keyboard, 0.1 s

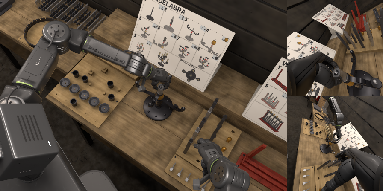R 190 866 220, 0 100 0, -18 0 98, 81, tips 13 -10 103, 18 89 104, 3 89 105, -11 90 102, -24 88 86. L 80 1001 561, 3 100 0, -98 3 -18, 18, tips 13 -23 104, 20 -54 106, 5 -52 105, -8 -36 47, -18 -35 43. Base. Camera 1190, 1 89 46, 100 -1 0

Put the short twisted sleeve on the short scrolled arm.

L> x15 thumb -2 7 2 index 0 -3 1 middle 0 -2 1
